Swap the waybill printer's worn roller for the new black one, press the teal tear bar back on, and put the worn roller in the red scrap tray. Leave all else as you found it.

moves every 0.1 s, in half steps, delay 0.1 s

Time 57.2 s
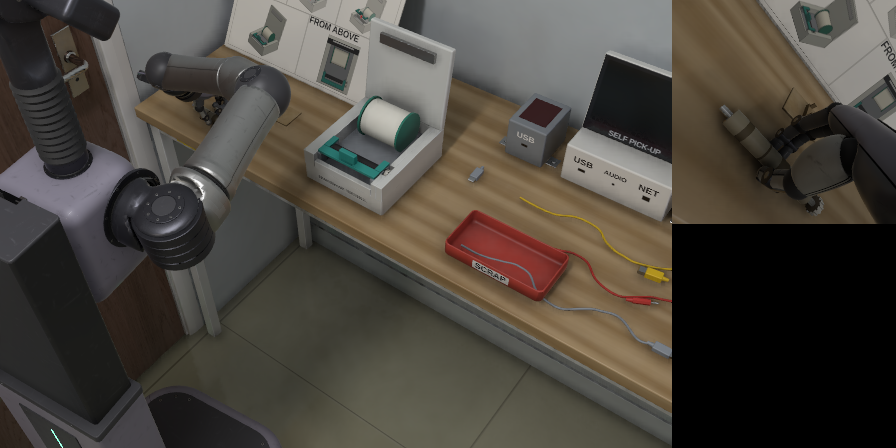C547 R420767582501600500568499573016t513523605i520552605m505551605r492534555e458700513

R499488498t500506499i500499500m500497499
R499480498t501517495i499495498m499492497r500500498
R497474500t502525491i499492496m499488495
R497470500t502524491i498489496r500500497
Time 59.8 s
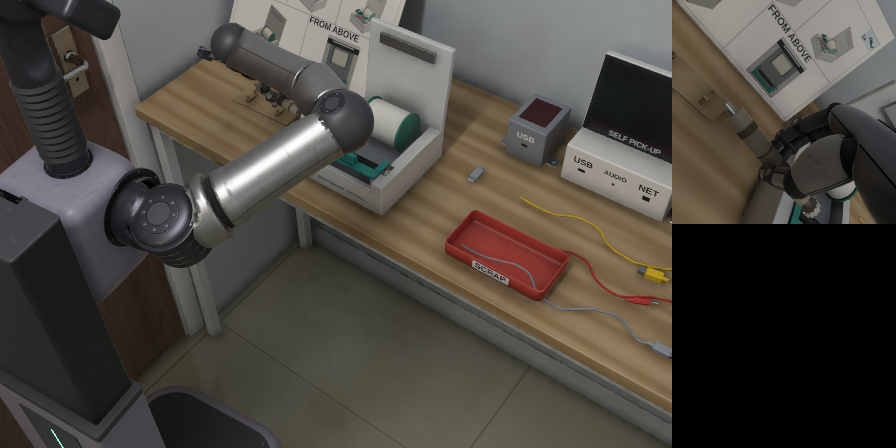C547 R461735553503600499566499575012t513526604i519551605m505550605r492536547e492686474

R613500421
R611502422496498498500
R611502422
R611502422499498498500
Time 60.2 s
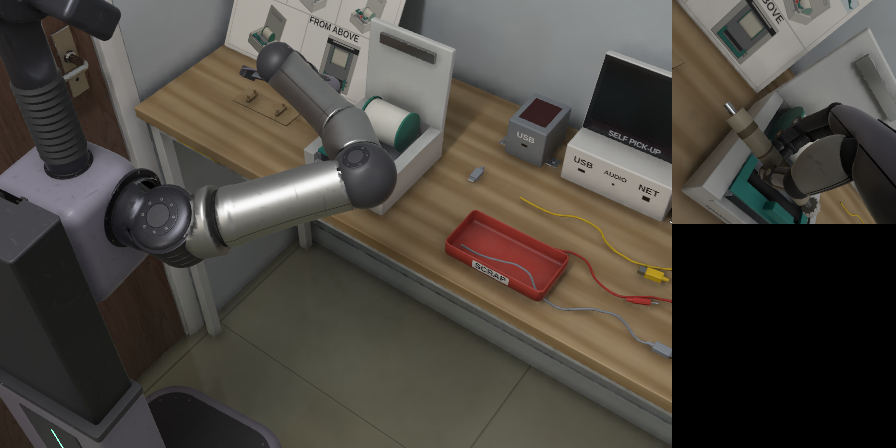C547 R481735539504600498565499576012t513526604i519551605m505550605r492536547e498691452

R613502424499498498500
R613500424498498497500
R613498424498498497500
R611498422498498497500
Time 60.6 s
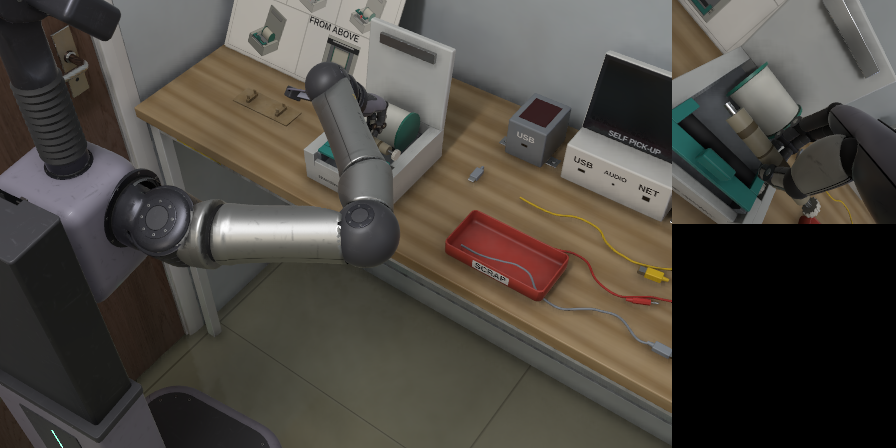C547 R501736525504600498564499577012t513526604i519551605m505550605r492536547e497699433

R611498422
R613500421499498498500
R613502421498498497500
R611504422
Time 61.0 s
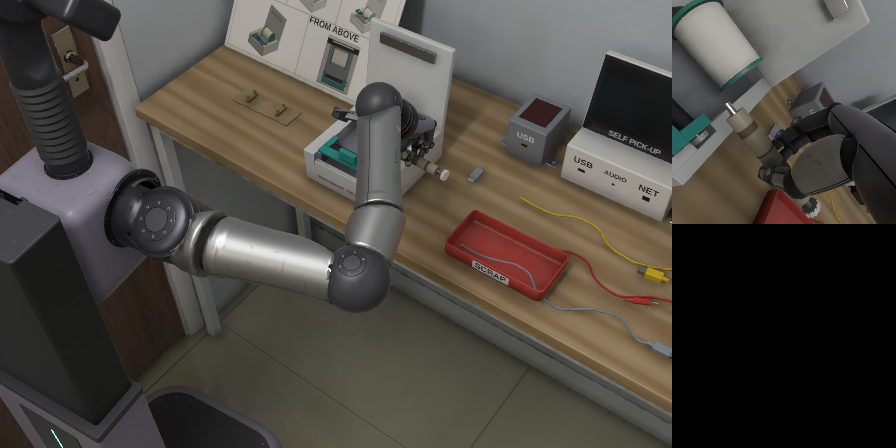C547 R521736511505600497563499578012t513526604i519551605m505550605r492536547e494706420

R611510422498498497500
R610518423
R608530424
R596546431499498498500
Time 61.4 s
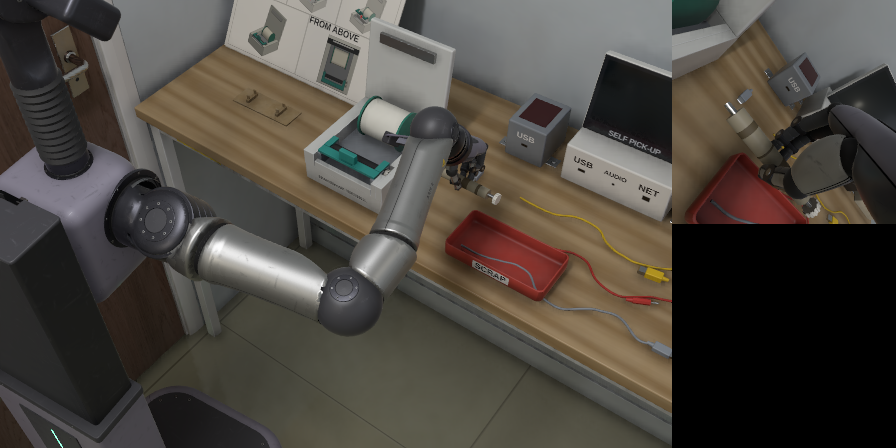C547 R540738497506600496562499578012t513526604i519551605m505550605r492536547e491710415

R580564443
R557574460
R534574475t501522492
R513558488
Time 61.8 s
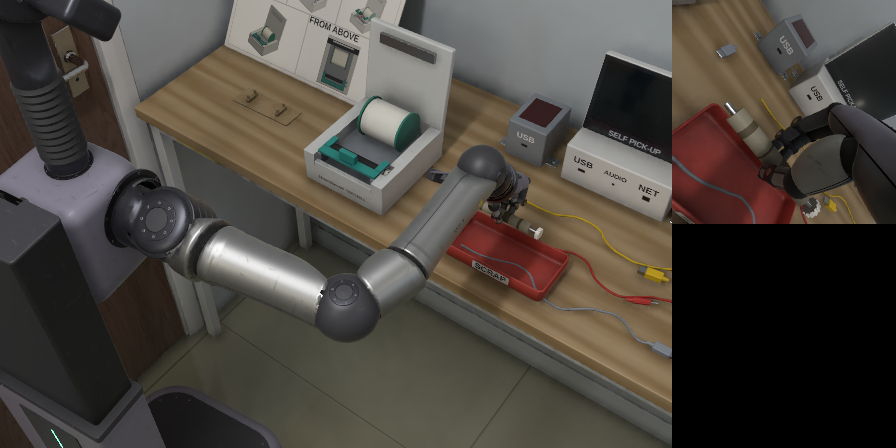C547 R555748486507600496561499579012t513526604i519551605m505550605r492536547e491711414

R504532495
hold
R498500501499500498500
hold
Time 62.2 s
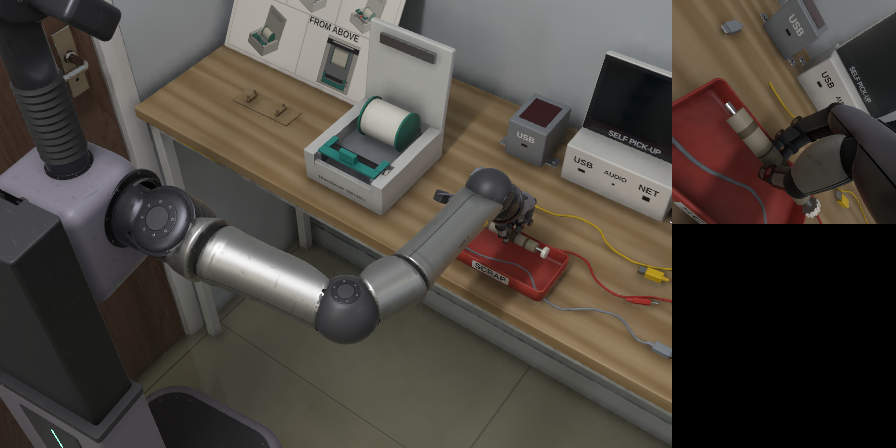C547 R558755485507600496561499579012t513526604i519551605m505550605r492536547e490712414

hold
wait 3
R497498502
hold
hold
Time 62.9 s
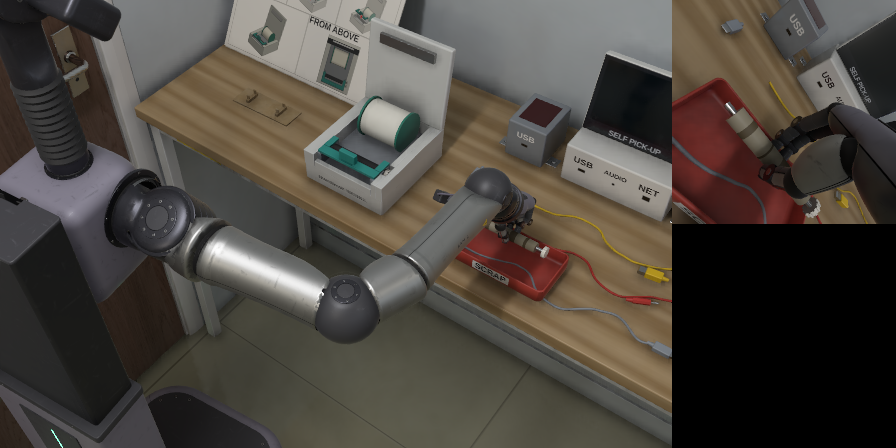C547 R557755485507600495561499579012t513526604i519551605m505550605r492536547e490712414

hold
R501524502501498502500
R503548500504494505500t500522492
R503558500
R500548500
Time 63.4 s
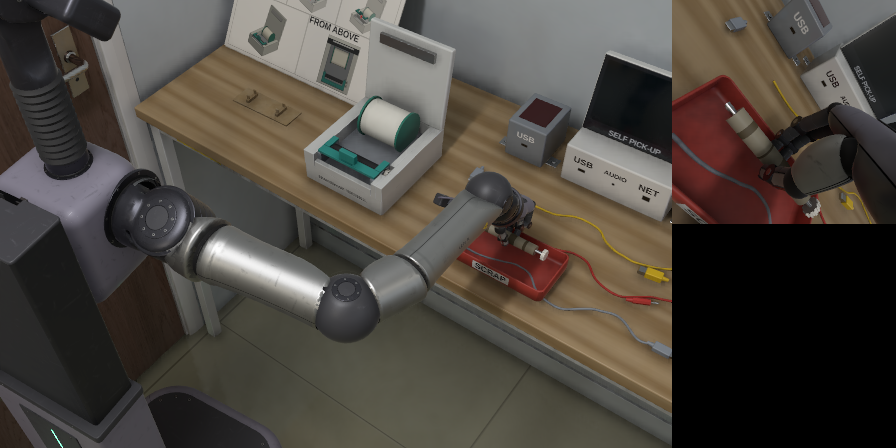C547 R558759485506600496560500580012t513526604i519551605m505550605r492536547e491712415

R498528501
hold
hold
hold
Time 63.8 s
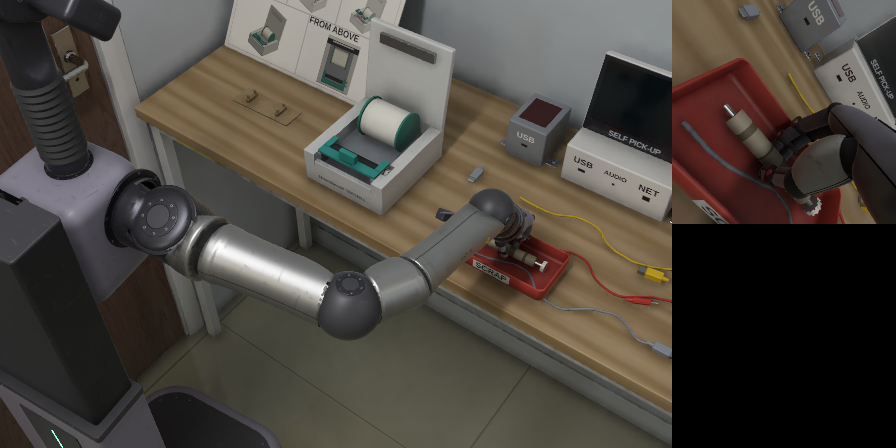C547 R558765485505600497559499581012t512526604i519550605m505550605r492536547e491712415

Rt501517494i499492497m500491496
Rt500506499i500497499m500497499
R498496501t500499500i500501500m500501500
Rt500498500i500502500m500502500
Rt500497500i500504500m500503500
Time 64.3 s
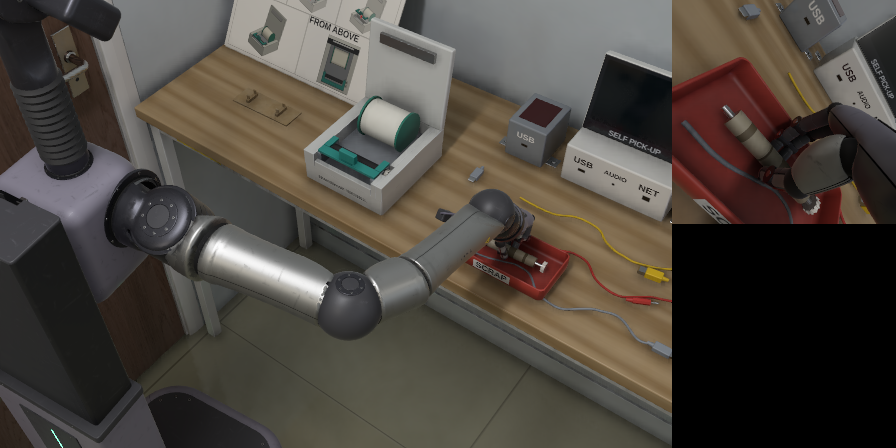C547 R558765485505600497559499581015t512524605i519551605m505551605r492536547e491712415

R498496501t500497500i500505500m500504500
R497484500t500494500i500508500m500510500r500499504
R497468500t501495500m500510500
R497440500t501497500i501504500r500499504
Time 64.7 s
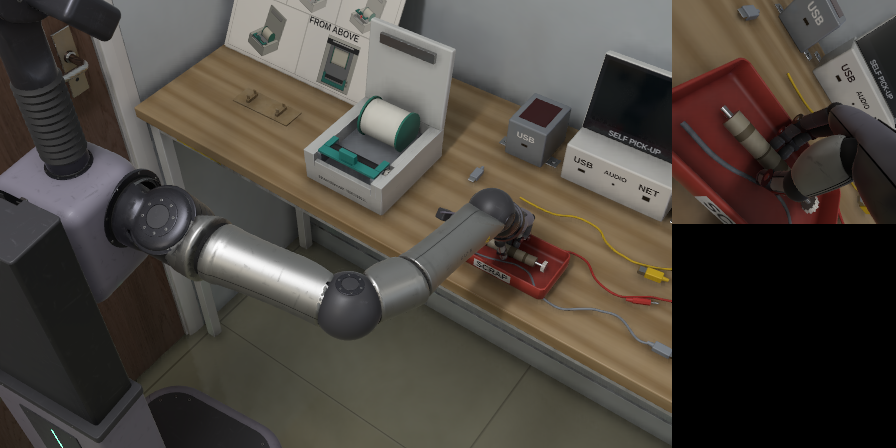C547 R558765485505600497559499581023t512521605i519556605m505556605r492535547e491712415

R497416502i501502500m500502500r500499505
R497392502m500499500
R497380502r500499504
R498388501r500500502
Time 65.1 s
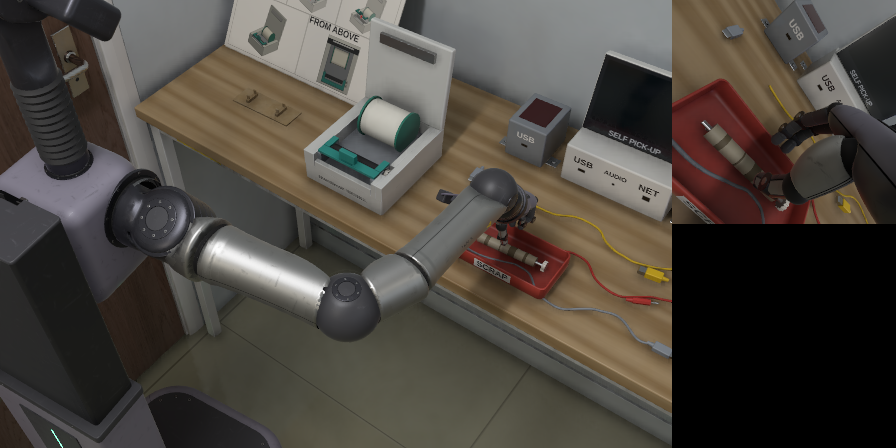C547 R558750485505600497559499581031t512518605i520561605m505562605r492534554e491711415

R498412501
R498448501
R498476501
hold
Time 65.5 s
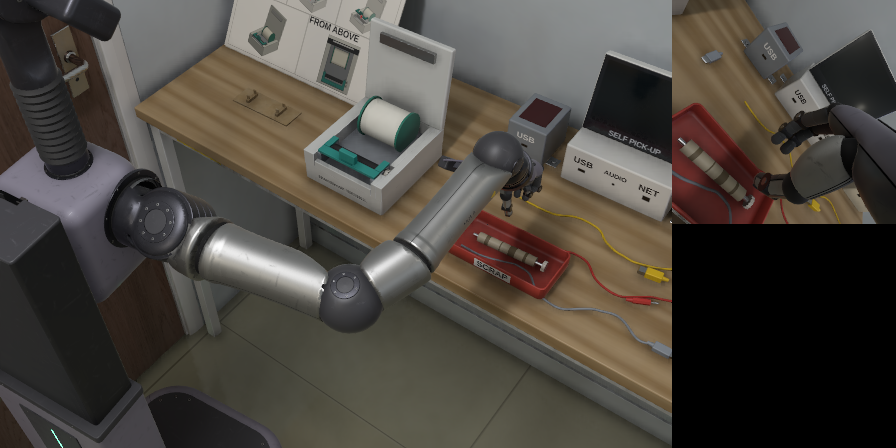C547 R558736485505600497559499581031t512517605i520561605m505561605r492534555e492709416

hold
R498498501
hold
hold
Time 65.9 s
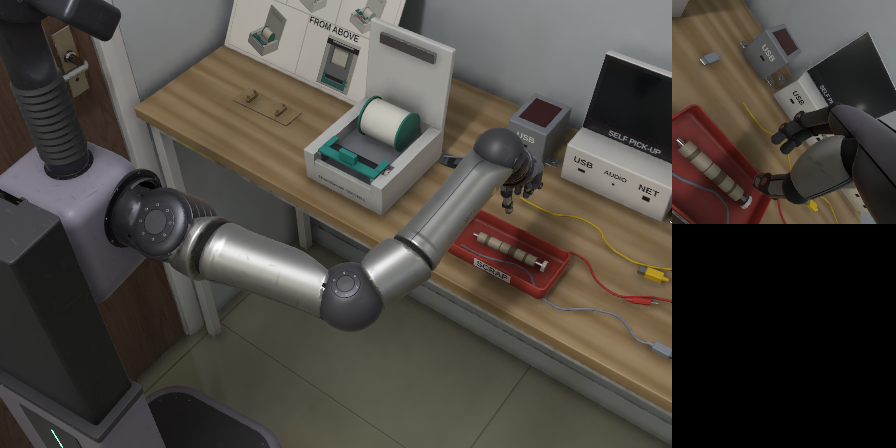C547 R558735485505600497559499581031t512517605i520561605m505561605r492534555e492709417

hold
hold
hold
hold
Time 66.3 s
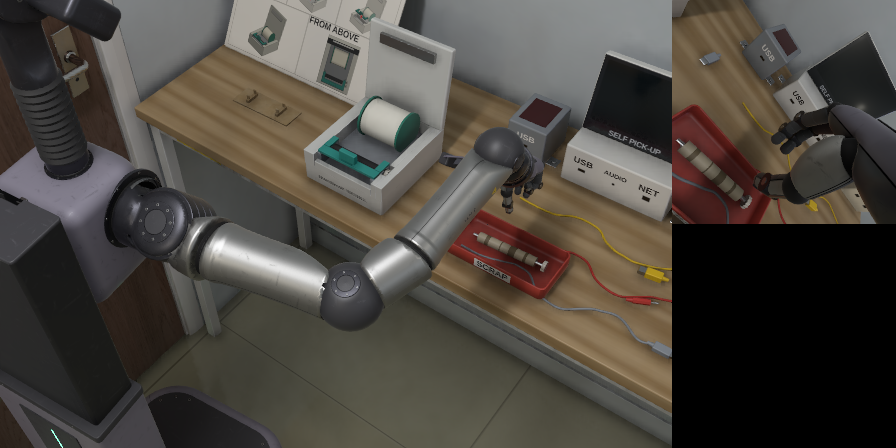C547 R558735485505600497559499581031t512517605i520561605m505561605r492534555e492709417

done
